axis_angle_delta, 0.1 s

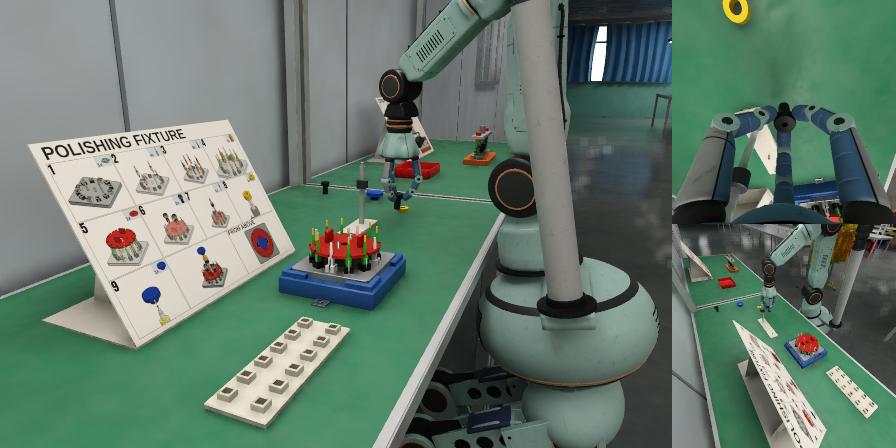R 260 -88 77, 0 -2 -100, -68 73 -2, 21, tips 0 -18 146, 16 10 147, -16 9 146. Base. Camera -66 1028 347, 38 -88 -29, -92 -40 0

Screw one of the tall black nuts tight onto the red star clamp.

position: -0.8 5.2 1.0; rotation: 0.08 0.03 1.00 9.1; gripper: 0.6; thumb: 0.0 0.6 -0.2; index: -0.7 -0.5 -0.3; middle: 0.7 -0.4 -0.3
base: 0.0 0.0 0.0
